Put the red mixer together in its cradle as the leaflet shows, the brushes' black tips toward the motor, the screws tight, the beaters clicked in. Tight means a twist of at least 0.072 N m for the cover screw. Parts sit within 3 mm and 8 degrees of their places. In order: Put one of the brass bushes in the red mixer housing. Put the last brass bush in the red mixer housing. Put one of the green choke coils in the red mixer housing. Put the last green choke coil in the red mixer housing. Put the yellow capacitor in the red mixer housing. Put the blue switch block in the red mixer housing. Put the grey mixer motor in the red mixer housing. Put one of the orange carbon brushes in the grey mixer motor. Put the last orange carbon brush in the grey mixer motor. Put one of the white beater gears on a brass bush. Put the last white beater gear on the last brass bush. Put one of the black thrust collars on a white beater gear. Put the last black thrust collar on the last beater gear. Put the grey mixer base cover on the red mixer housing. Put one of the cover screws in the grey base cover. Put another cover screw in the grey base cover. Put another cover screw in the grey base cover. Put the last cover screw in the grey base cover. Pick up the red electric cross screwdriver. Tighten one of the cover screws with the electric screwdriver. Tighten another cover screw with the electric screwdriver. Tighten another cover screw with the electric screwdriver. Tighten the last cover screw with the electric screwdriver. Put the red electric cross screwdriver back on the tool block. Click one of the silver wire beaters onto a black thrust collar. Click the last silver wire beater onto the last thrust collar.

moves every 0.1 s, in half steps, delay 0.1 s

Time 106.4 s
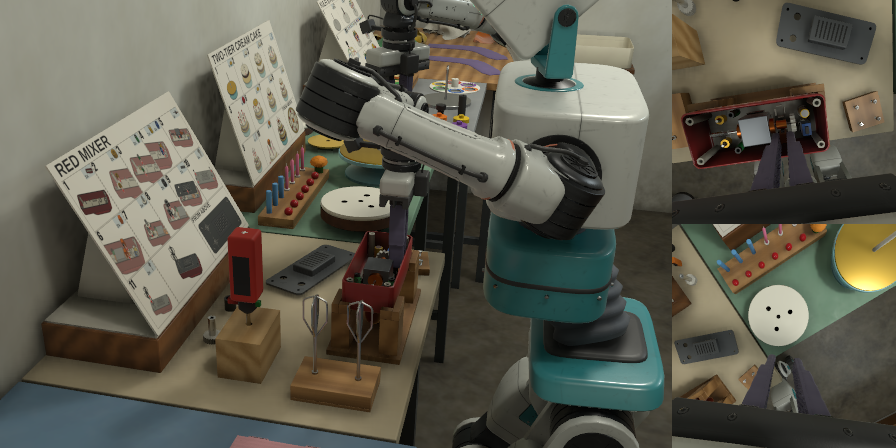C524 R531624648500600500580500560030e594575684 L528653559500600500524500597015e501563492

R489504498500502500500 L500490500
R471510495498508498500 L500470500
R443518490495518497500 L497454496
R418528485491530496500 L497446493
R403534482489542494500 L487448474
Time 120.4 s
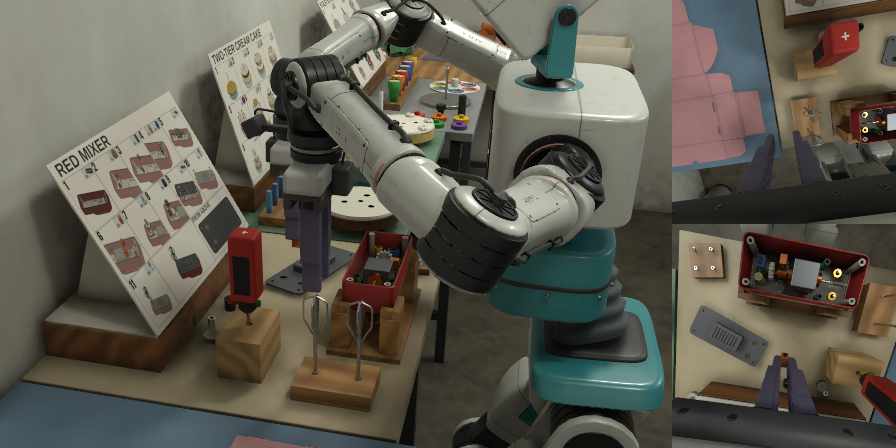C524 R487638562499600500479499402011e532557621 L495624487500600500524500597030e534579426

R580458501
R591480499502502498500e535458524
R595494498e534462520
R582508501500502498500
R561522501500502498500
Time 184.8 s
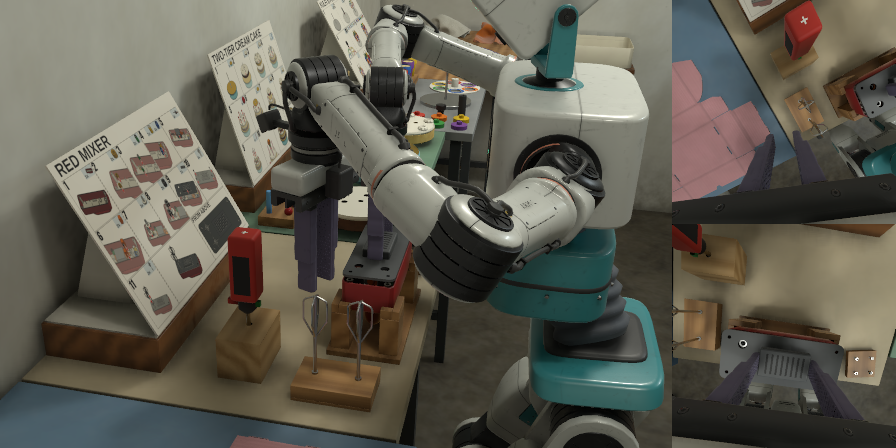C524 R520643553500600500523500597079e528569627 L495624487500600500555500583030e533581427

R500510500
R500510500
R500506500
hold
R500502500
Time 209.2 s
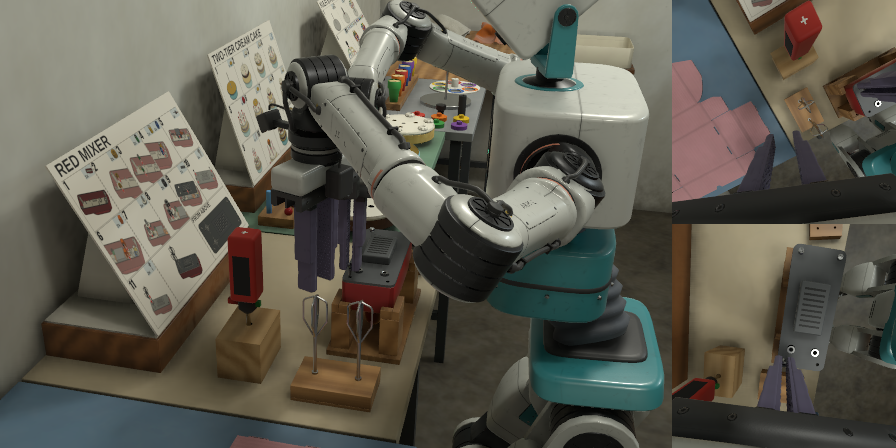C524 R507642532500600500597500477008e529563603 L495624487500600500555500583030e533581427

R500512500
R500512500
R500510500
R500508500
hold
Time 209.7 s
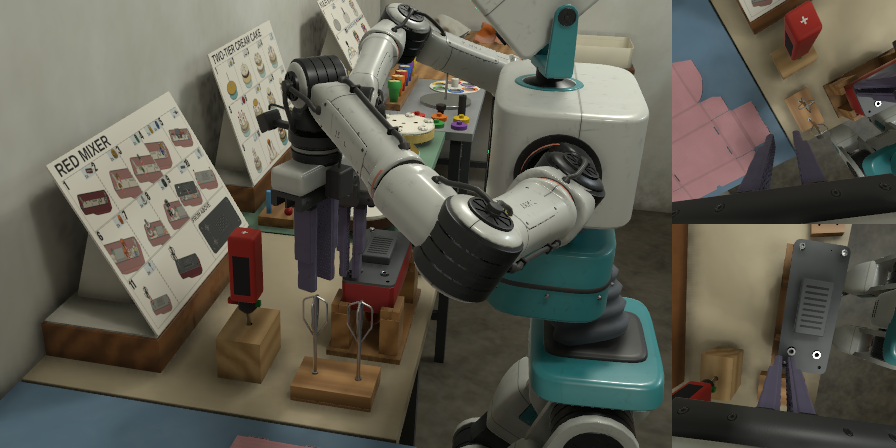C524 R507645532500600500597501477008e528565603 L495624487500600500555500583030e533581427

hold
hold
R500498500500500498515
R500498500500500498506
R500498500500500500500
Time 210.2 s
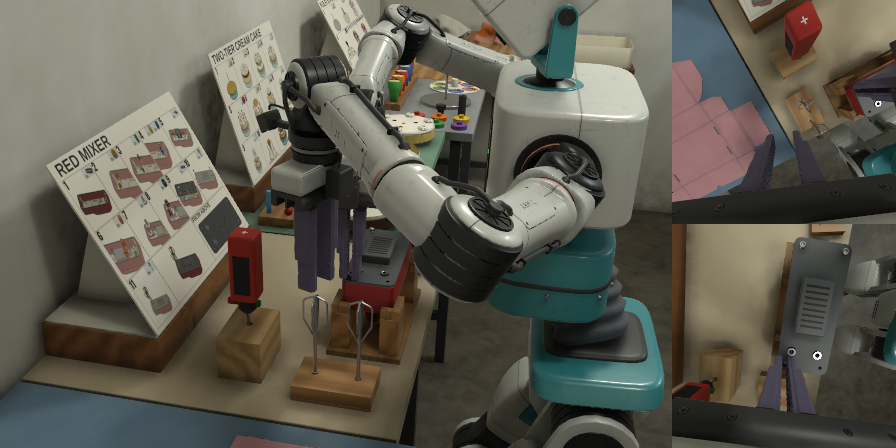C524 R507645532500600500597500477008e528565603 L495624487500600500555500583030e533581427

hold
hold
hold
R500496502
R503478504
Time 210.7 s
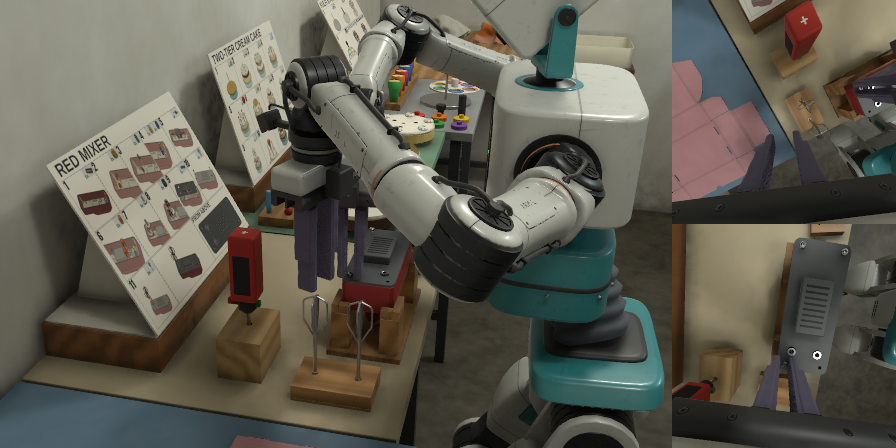C524 R507645532500600500597500477014e528565603 L495624487500600500555500583030e533581427

R507464513
R517464535498498500500
R528470560496494501504
R538476584496490501500
R546482601496488499500
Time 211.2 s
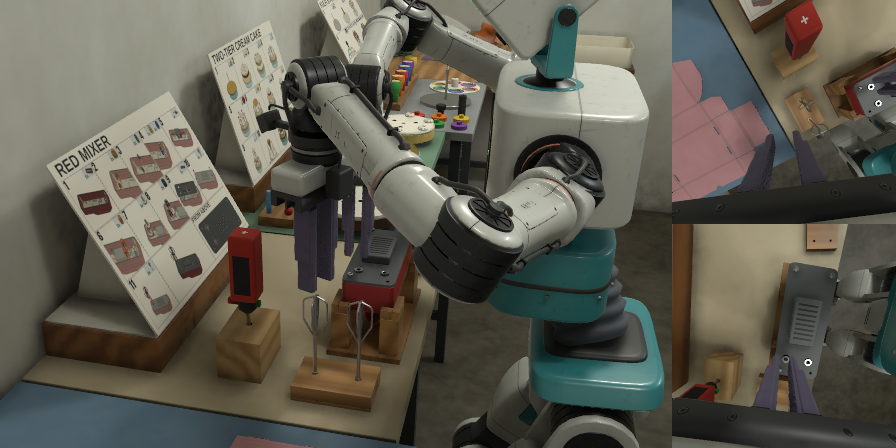C524 R512637542499600498598500480014e531559619 L495624487500600500555500583030e533581426

R551488608494486499500e538490625
R553494610494486499504
R553500608494484499500
R551506608492482500504
R551516608491482498500
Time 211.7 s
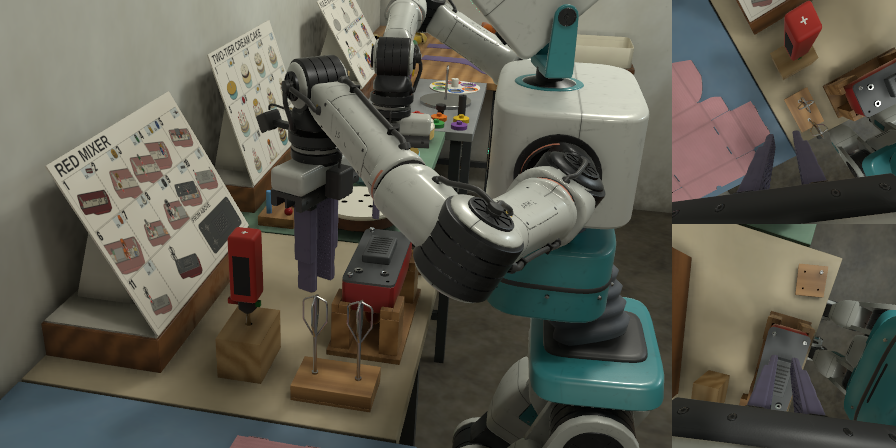C524 R525635571499600491600501494026e545561654 L495624487500600500555500583030e533581426

R553526606493484497500e588546612
R550536603493484497500e598552599
R547548597493484497500e604562588
R543566589493484497500
R536582575496486499504
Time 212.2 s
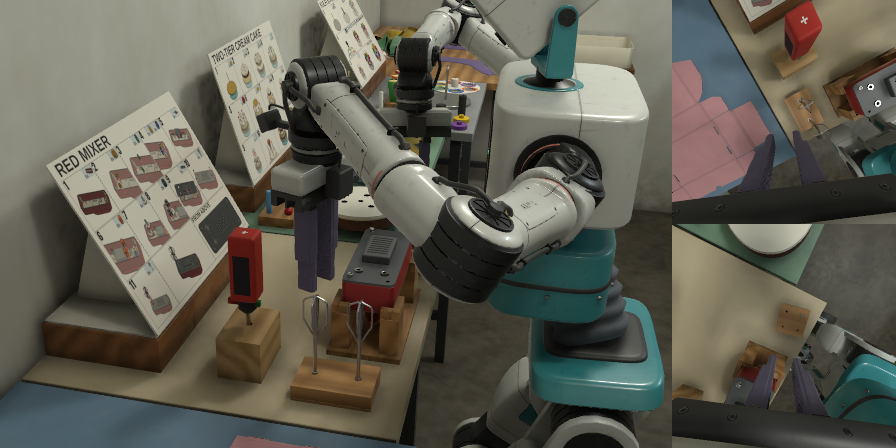C524 R538644598501598482600500509026e572578680 L495624487500600500555500583030e533581426

R528594552498488498500
R518592531498492498500
R509574515500496498500
R501550506500498500497
R500524502
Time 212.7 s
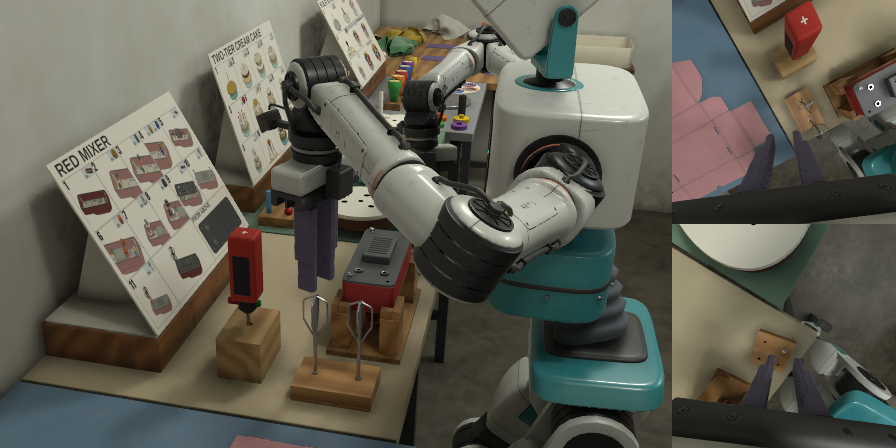C524 R544666608504598479599499517030e581590685 L495624487500600500555500583030e533581427

hold
hold
hold
hold
hold
R498510500
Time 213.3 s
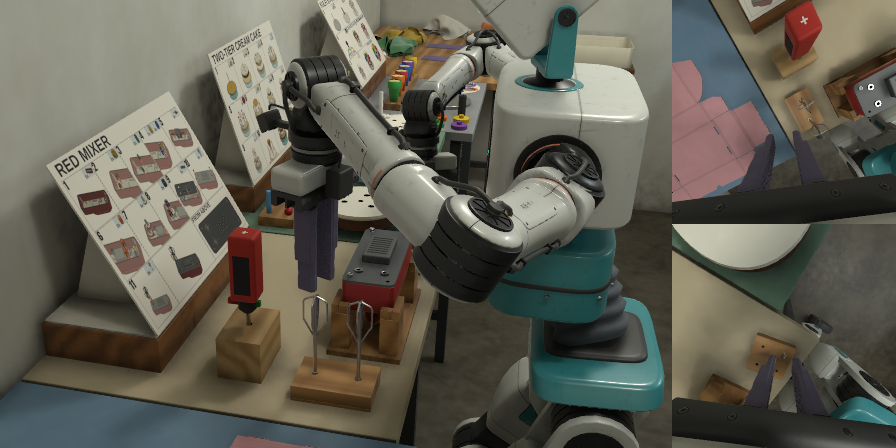C524 R544668609504598479599500517027e581590685 L495624487500600500555500583030e533581427

R498520500e491500496
R500522500
R498518500
hold
R500504500
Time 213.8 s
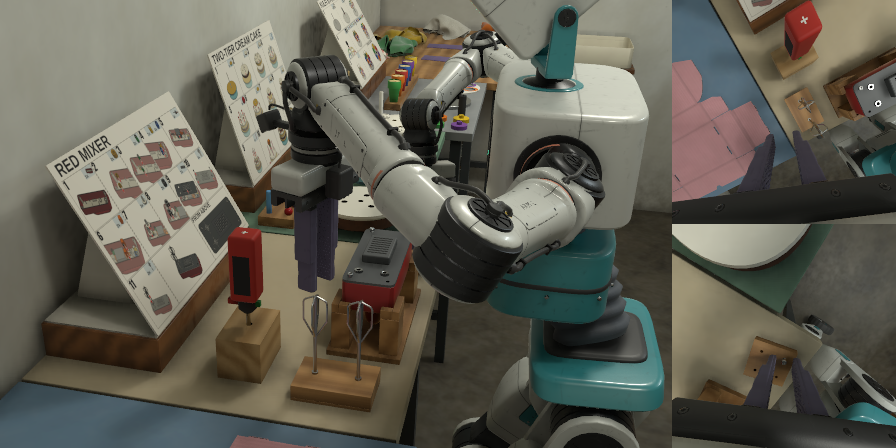C524 R543673609504598479599500517027e580591685 L495624487500600500555500583030e533581427

hold
R500500500500500500473
hold
hold
hold
hold
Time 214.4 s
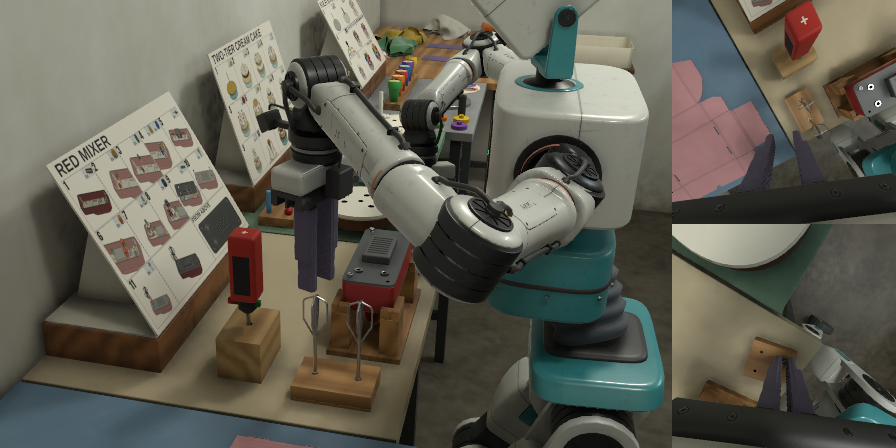C524 R543673609504598479599500517008e580591685 L495624487500600500555500583030e533581427

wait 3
R500480500
R500458500
R500432498
R499414494502498500500
R494410481
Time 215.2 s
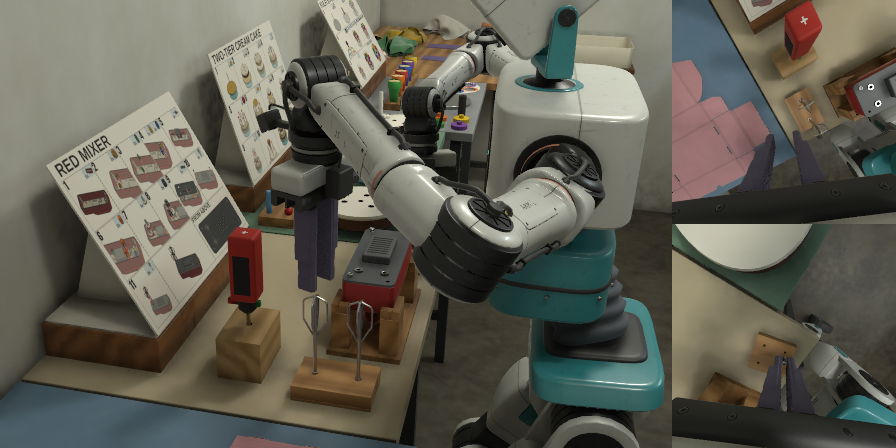C524 R543664609503598479599500517008e582588685 L495624487500600500555500583030e533581427

R491414465500496498500e462450483
R483422442
R477430423500496498500
R475442409500494500500
R471454402498494500500
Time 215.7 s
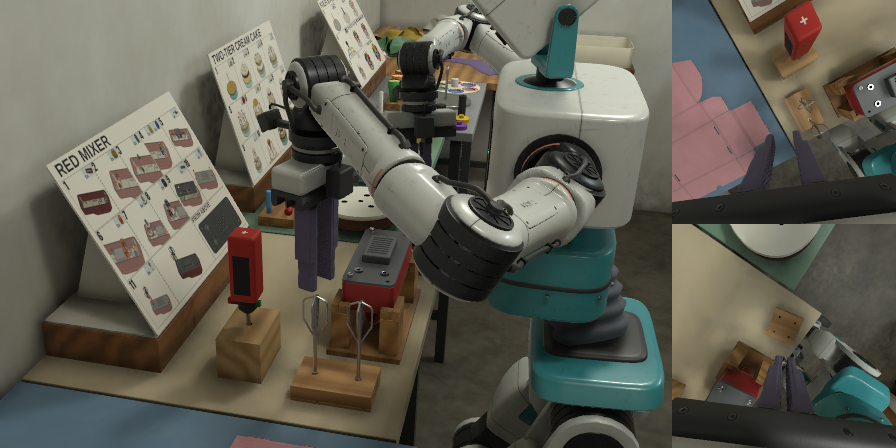C524 R539640594505598481598499521008e563572674 L495624487500600500555500583030e533581427

R470468396498496500500e411454419
R468478394498496500500e420458413
R467486392498496500500
R467494392496496501500
R467498392498496502500
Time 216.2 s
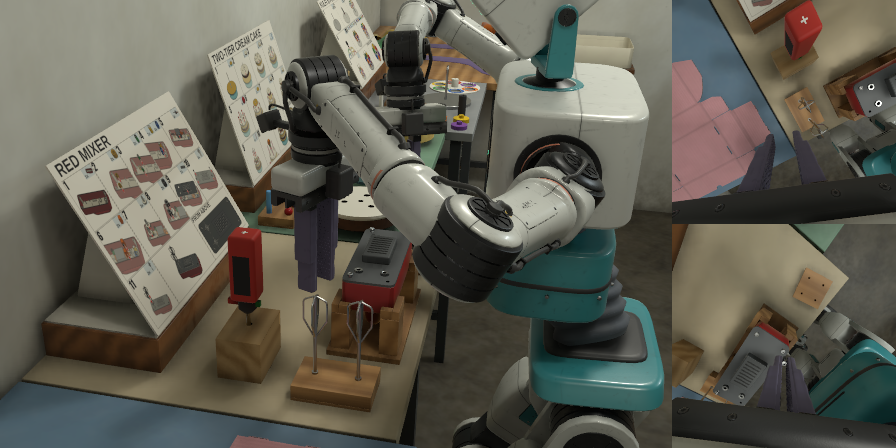C524 R531633566506598481597499525008e541563649 L495624487500600500555500583030e533581427

R467500392498496502500
R468502394e459494400
R469504400496498501500e470498406
R473508420
R479514443498498502500
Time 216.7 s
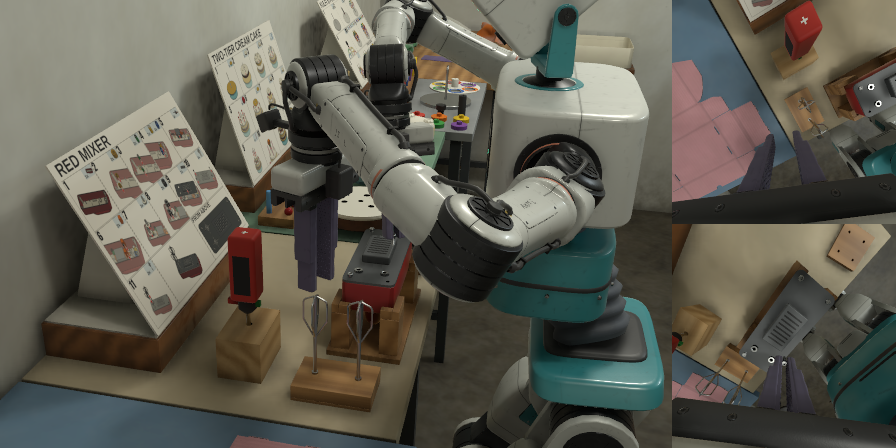C524 R523633537507598481596499528008e530562623 L495624487500600500555500583030e533581427

R486522470
R494528489
R498518498
R500506500
hold
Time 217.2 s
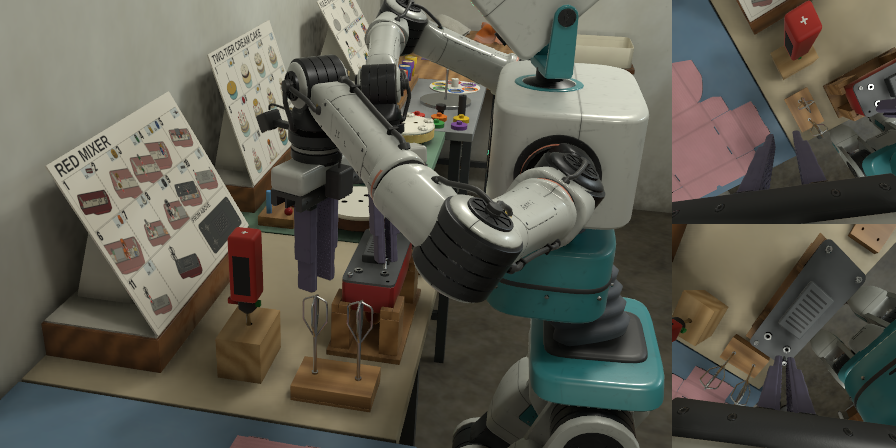C524 R521638531506598480596500529008e529564619 L495624487500600500555500583030e533581427

hold
R500502498
R501502494
R502502489
R504502489
R504502489
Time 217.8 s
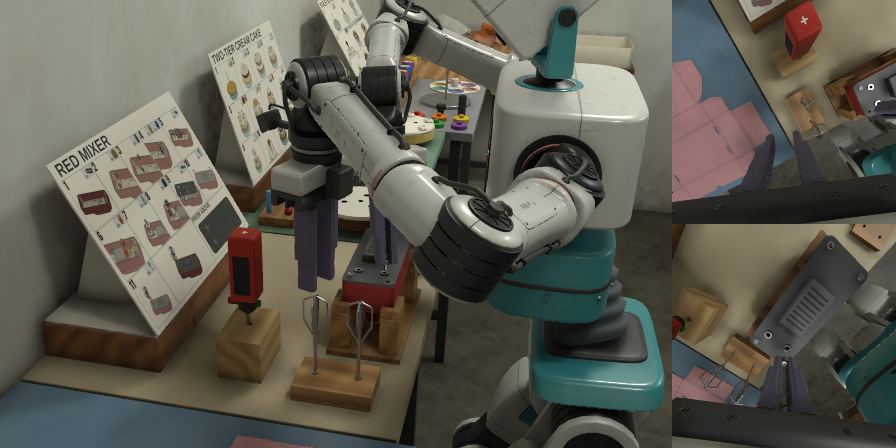C524 R521639530506598480596500529008e528564617 L495624487500600500555500583030e533581427

R502502489
R502504491
R501508496
R500510498
R500510500
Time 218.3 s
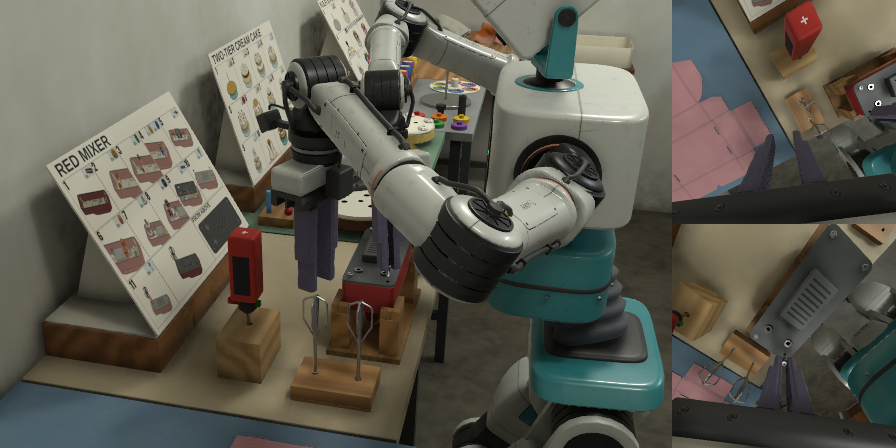C524 R522640528506598480596500529008e528565615 L495624487500600500555500583030e533581427

R500510500
R500510500
R500510500
R500512500
R500512500
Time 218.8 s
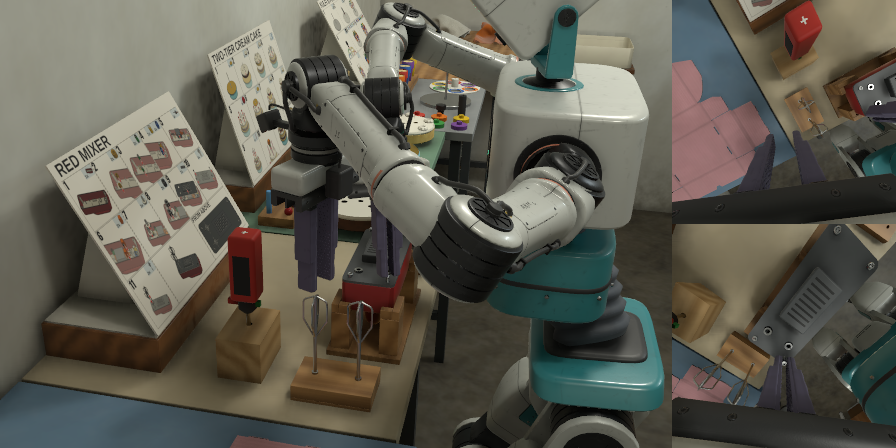C524 R522643528506598480596500529008e528566615 L495624487500600500555500583030e533581427

R500510500
hold
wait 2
R500500500500500500515
R500500500500500500506
hold
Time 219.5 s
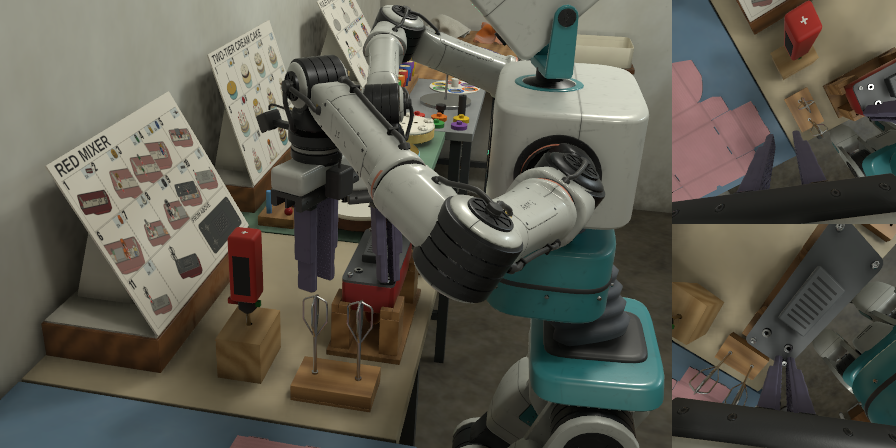C524 R522645528506598480596500529008e527567615 L495624487500600500555500583030e533581427

hold
R500492502
R501472504
R501452516
R504444540502500502500
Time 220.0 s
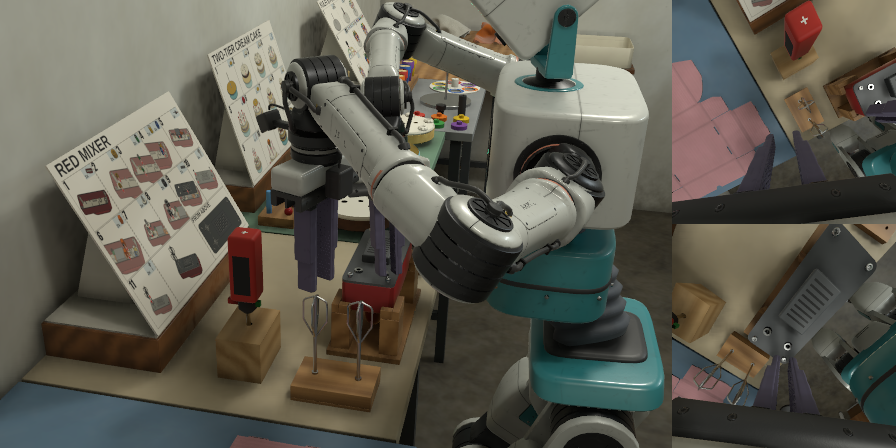C524 R522641529506598480596500529014e528566615 L495624487500600500555500583030e533581427

R505444568
R508452594504500501500
R509464612506500501504e538480593
R511472620508500499500e543488598
R511480624508500500508e549498599
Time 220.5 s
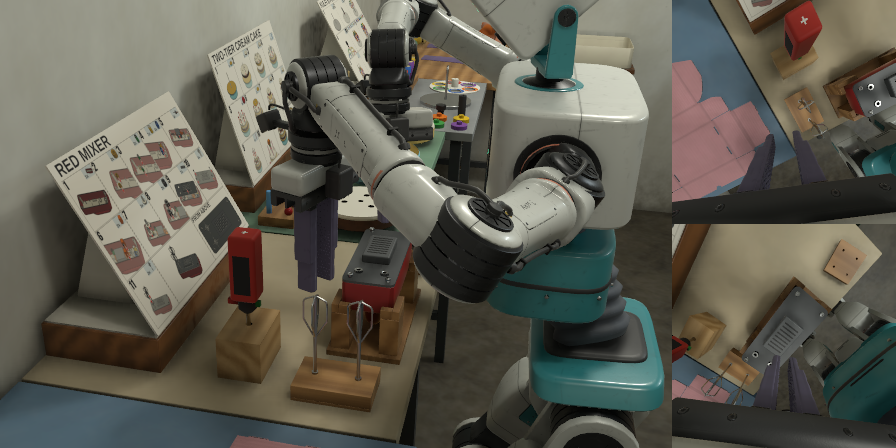C524 R524627555504599484596501528014e537559639 L495624487500600500555500583030e533581427

R512486626508500500500e555506596
R512490626508500500506e560512590
R510492626508500500500e567514585
R510496626510500500503
R510498626510500500500
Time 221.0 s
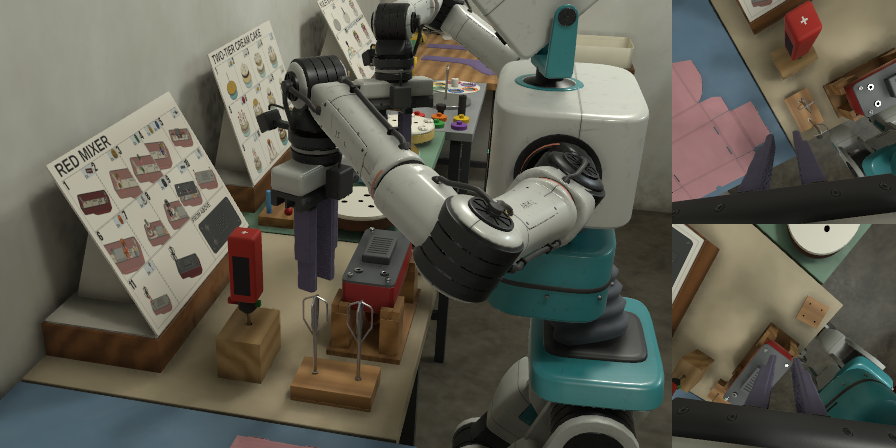C524 R527624589502599490596501528029e554563664 L495624487500600500555500583030e533581426

R510500626511500502500
R512500626510500500500e581530560
R512500626508498500500e583532551
R510500626508498500500e584536545
R510502626508500500504e578540536
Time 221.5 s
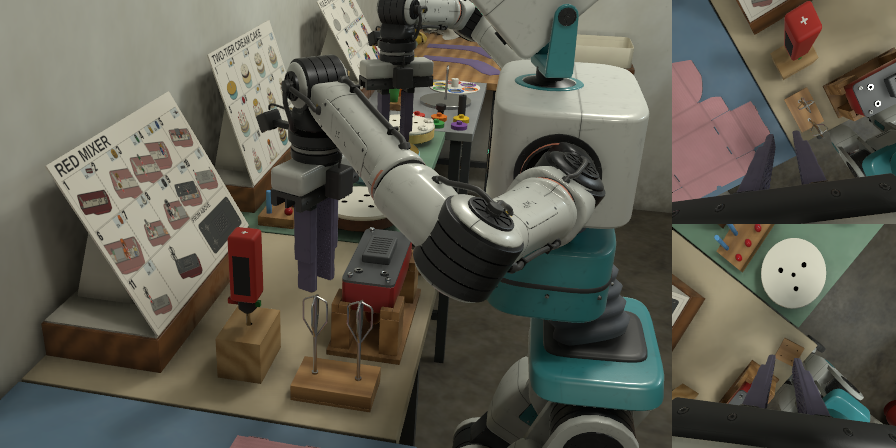C524 R529624622500600496596501529029e577572681 L495624487500600500555500583030e533581426

R509502621e572536527
R508502606506500501500
R507500582
R504500552504500499497
R501500524
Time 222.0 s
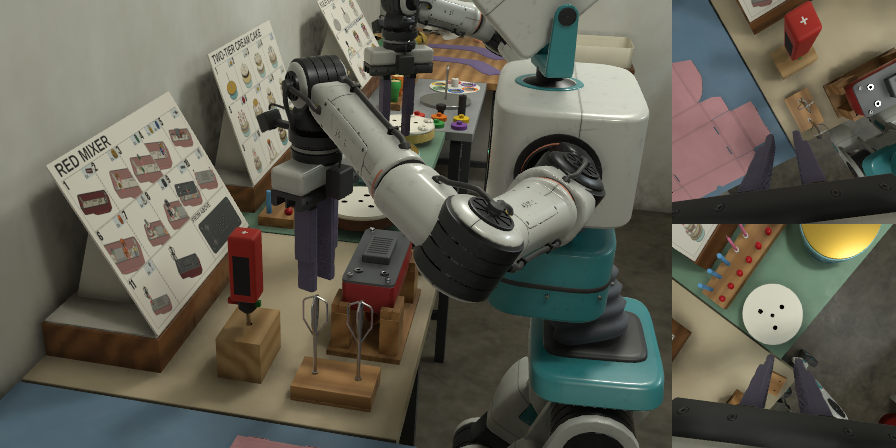C524 R531624646500600499596501529033e591579685 L495624487500600500555500583030e533581426

hold
hold
hold
hold
L493486507500498500500
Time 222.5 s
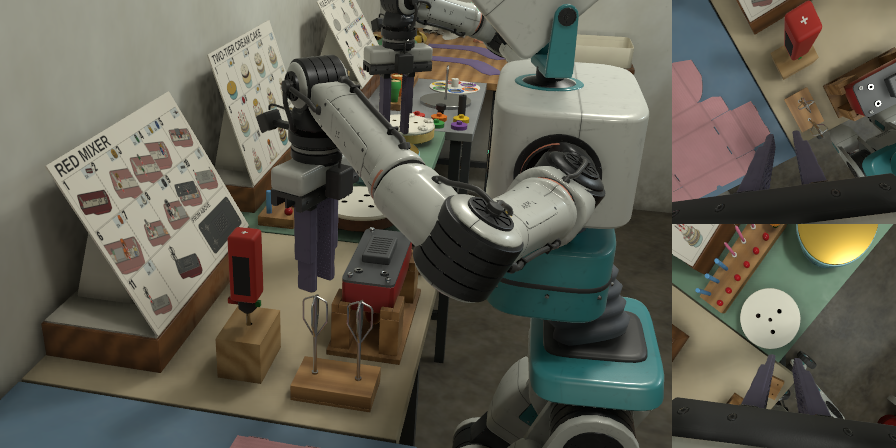C524 R531624648500600500596500529030e592580686 L495624487500600500555500583030e533581427

L485470519500494500510
L467468543500488500500
L451474562500482500530
L437482577500474500500
L433488586500470500528
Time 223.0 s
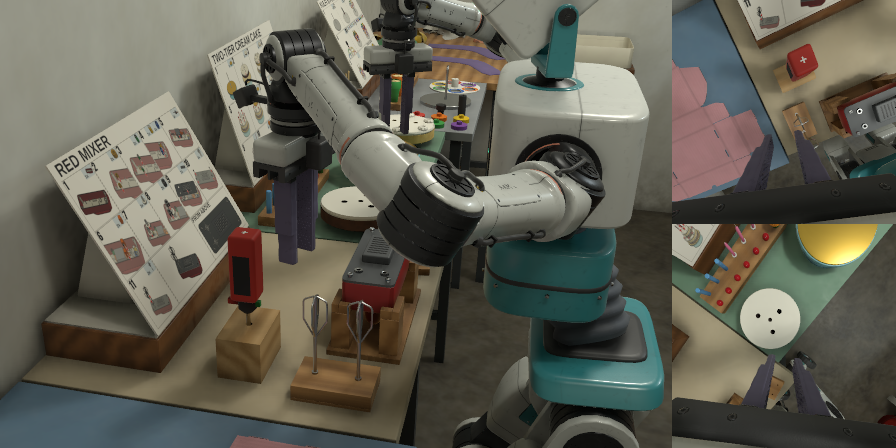C524 R531624648500600500596500529030e592580685 L487617497501600500546500589047e524576434

L433496586500470502500e444468580
L436500579500474502500e453474576
L449500563500482502500e465482564
L464502546500490502500
L477506527502494502500
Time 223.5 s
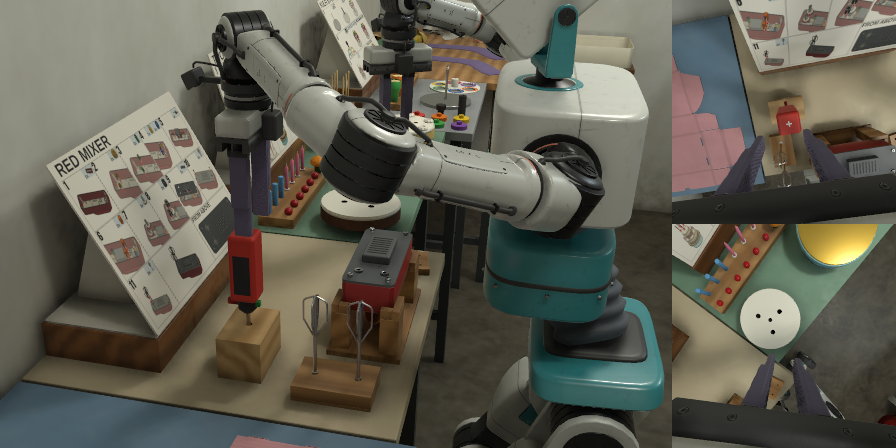C524 R531624648500600500596500529030e592580685 L471617517501600499524500597064e509568455

L488510514
L495508505
L498504502500500502500
hold
hold
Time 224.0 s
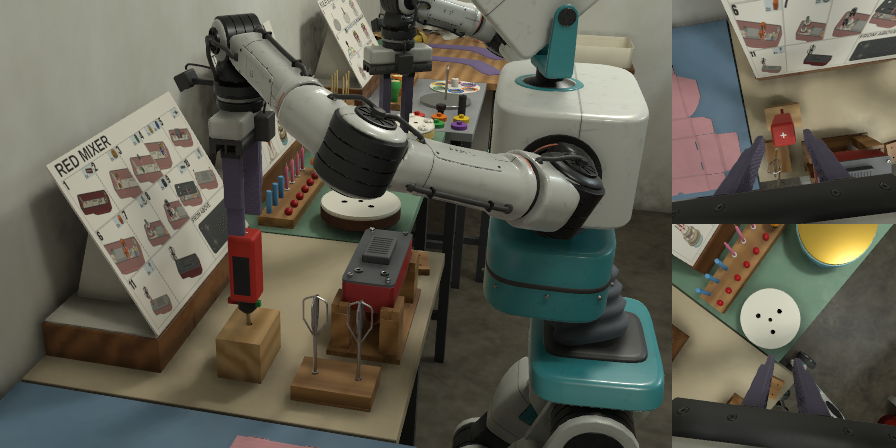C524 R531624648500600500596500529030e592580685 L468618520500600500523500597064e507568459

L498504498
L496514499
L498532500
L500550500
L500570500
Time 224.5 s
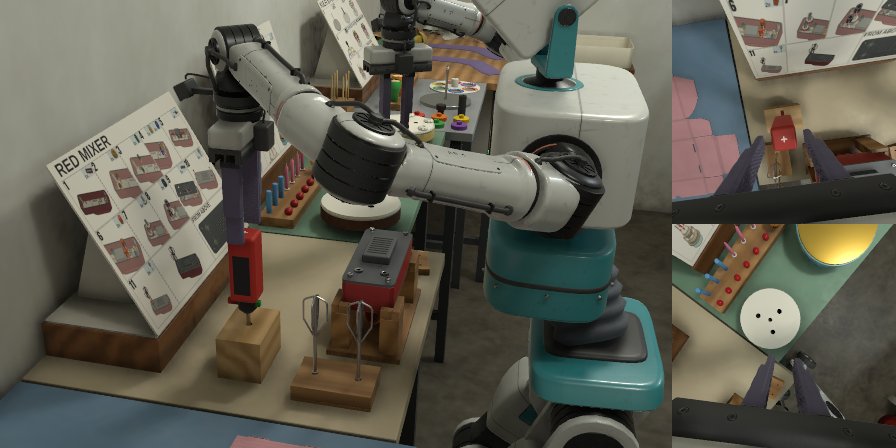C524 R531624648500600500596500529030e592580685 L468623520500600500523500597064e507570458

L500584498
L502586498e496530491
L502578500e497524494
L500558502500500500500
L500540500
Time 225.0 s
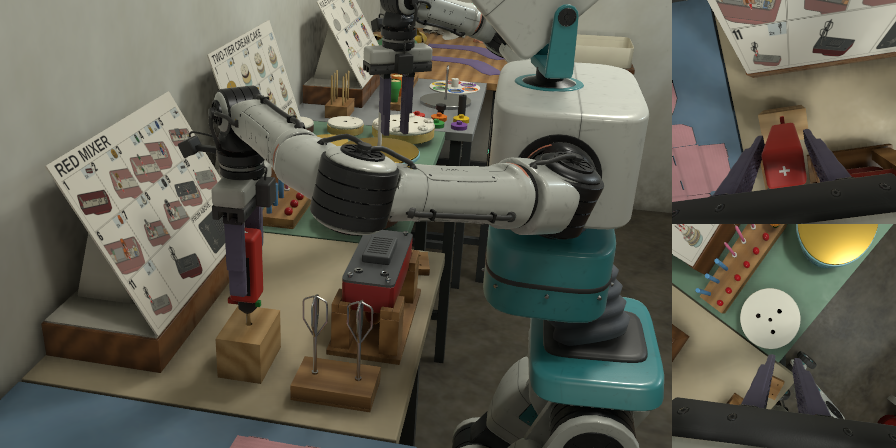C524 R531624648500600500596500529030e592580685 L468644520500600500523500597064e506578455

R500500500 L500522500
L500512500
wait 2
L500500500500500500460
L500500500500500500460
L500500500500500500460
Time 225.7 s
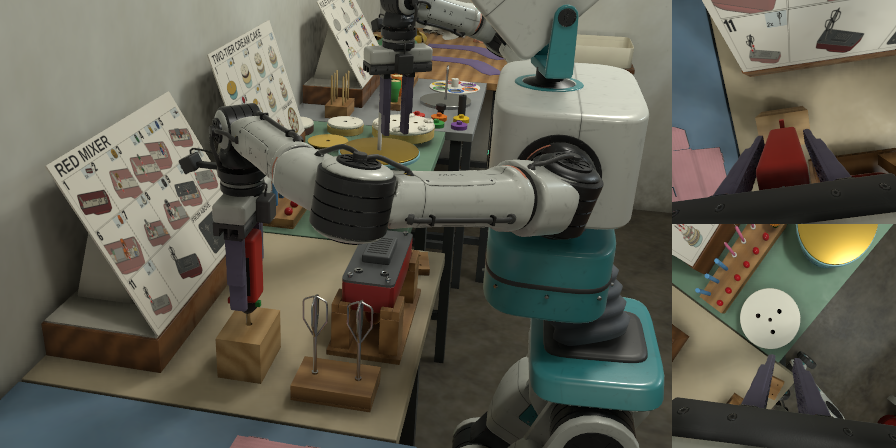C524 R531624648500600500596500529030e592580685 L468649520500600500523500597064e506581455

hold
L500498500500500500460
L500498500500500500460
L500498500500500500490
L500498500500500500490
L500498500500500500490
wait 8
L500474500
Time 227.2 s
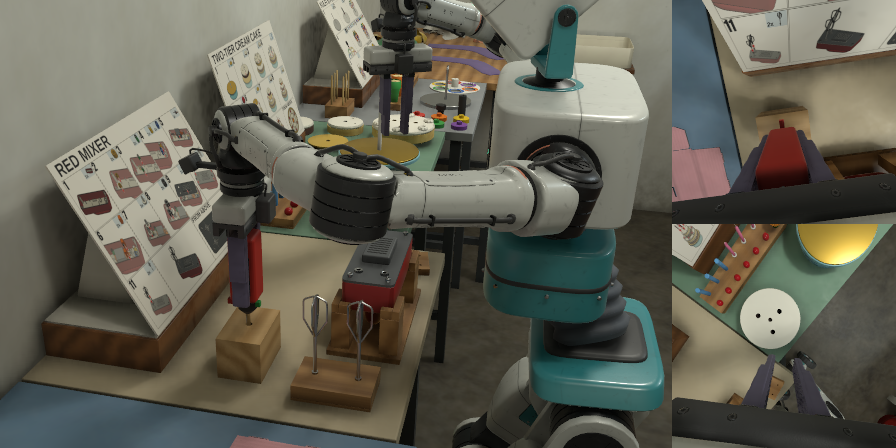C524 R531624648500600500596500529030e592580685 L468649520501600500523500597042e506581455

L500450500
L500430500
L502418500
L507410503e506460509
L515410505e506460511
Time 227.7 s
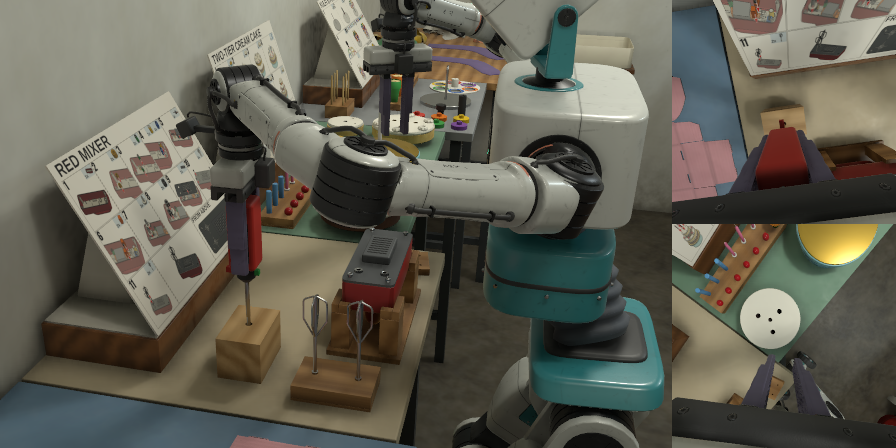C524 R531624648500600500596500529030e592580685 L468630520500600500523500597042e507574456

L532420510e509462506
L554434516e511468502
L580450524e512474498
L599466528e514474497
L606480533
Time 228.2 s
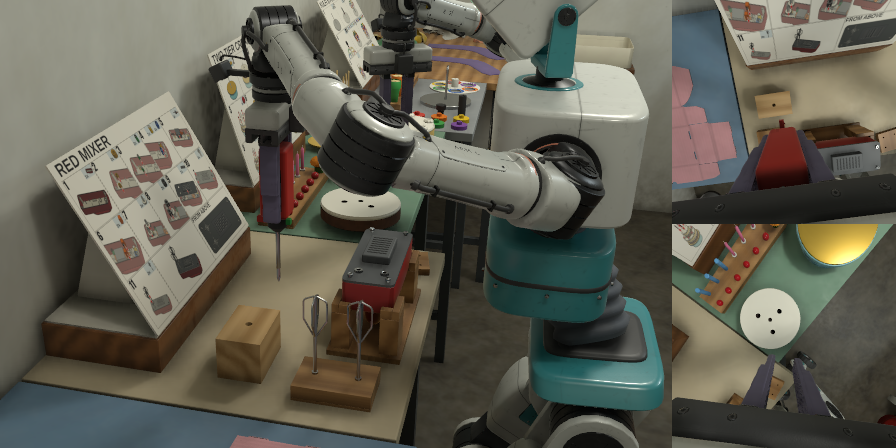C524 R531624648500600500596500529030e592580686 L482615524500600500523500597042e509567457

L606492533
L588498526
L565500518
L541502513
L524504508
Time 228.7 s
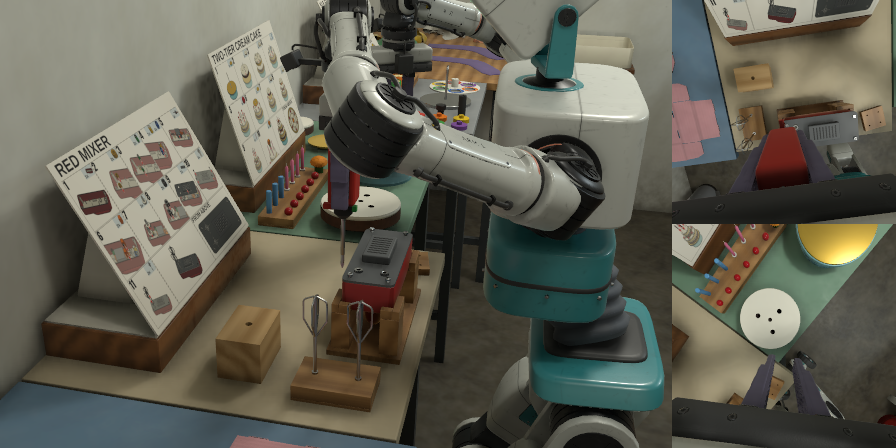C524 R531624648500600500596500529030e592580685 L506614532500600500523500597042e511561458

L511502504
hold
hold
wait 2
L500500500
hold
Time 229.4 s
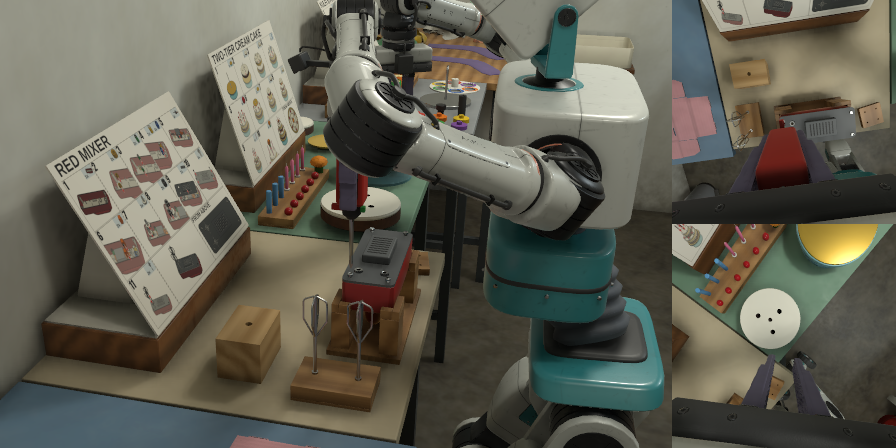C524 R531624648500600500596500529030e592580685 L507614532500600500523500597042e511561458

hold
hold
L500504500
L500508498
L500510498
L502508500
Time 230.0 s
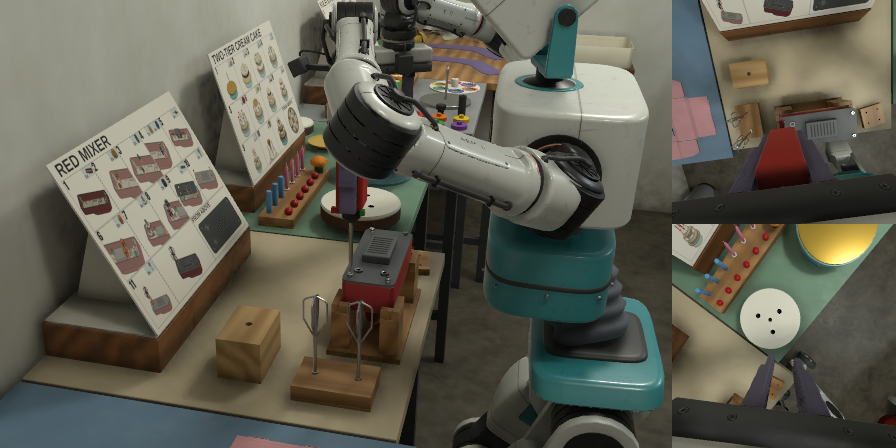C524 R531624648500600500596500529030e592580686 L507616532500600500523500597042e510562458

L502504500
hold
L500500500500500500500
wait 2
L500504500
L500510500
L500512500500502500500
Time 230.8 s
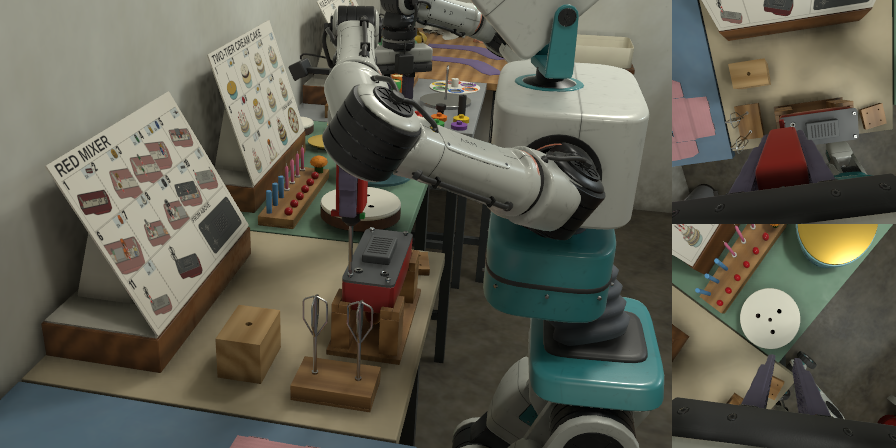C524 R531624648500600500596500529030e592580686 L507617532500600500523500597042e510563458

hold
hold
L500514500
L500514500500502500500
hold
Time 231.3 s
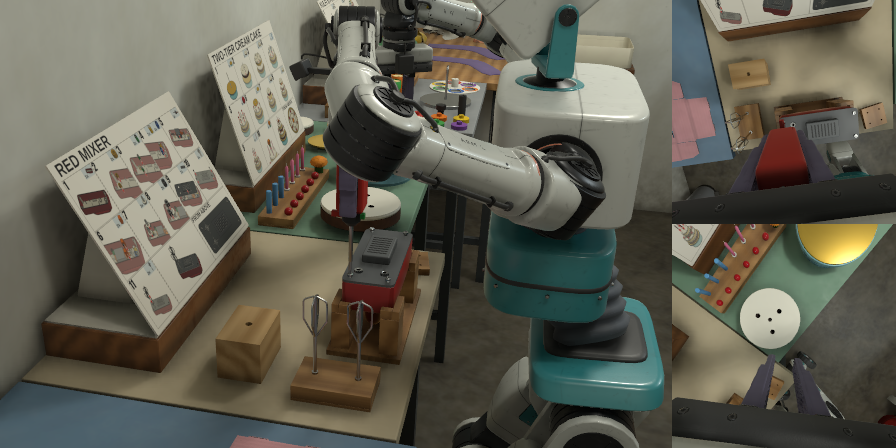C524 R531624648500600500596500529030e592580686 L507617532499600500523500597042e510563458

L498514500500502498500
hold
L500512500500502500500
L500514500
hold
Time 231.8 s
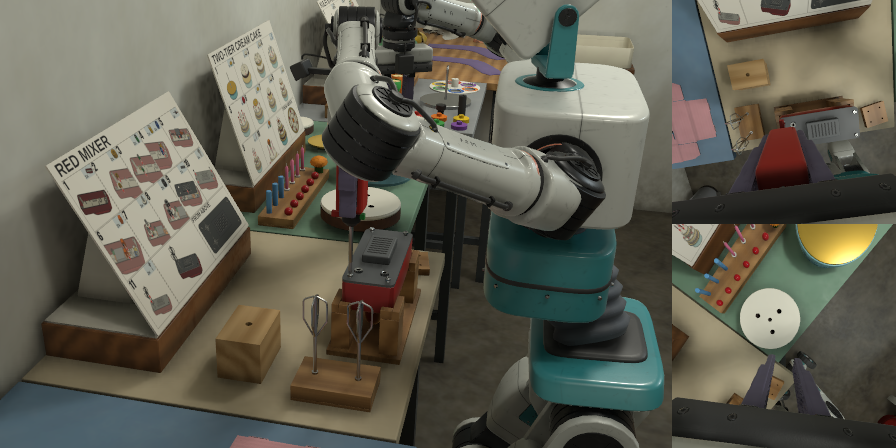C524 R531624648500600500596500529030e592580686 L507617532499600500525501597042e510563458

L498514498502502498500
hold
hold
L500514500500502500500
hold
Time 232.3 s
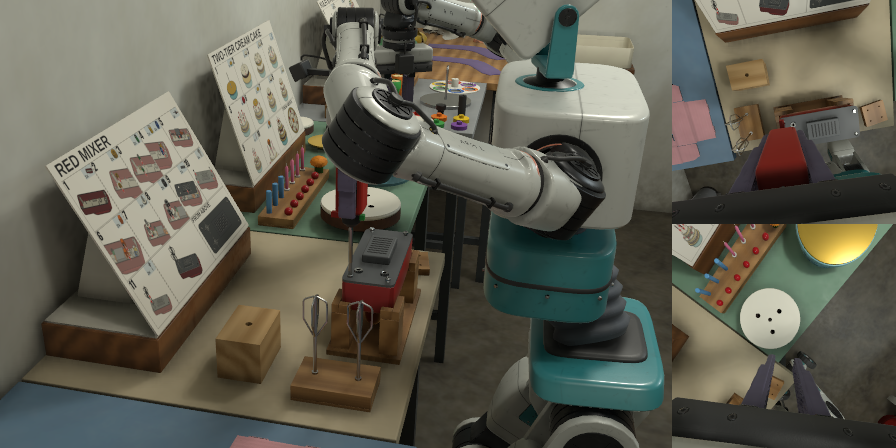C524 R531624648500600500596500529030e592580686 L507617532500600500526500596042e510563458

L500514500
hold
L500514500500502500500
hold
L500514500
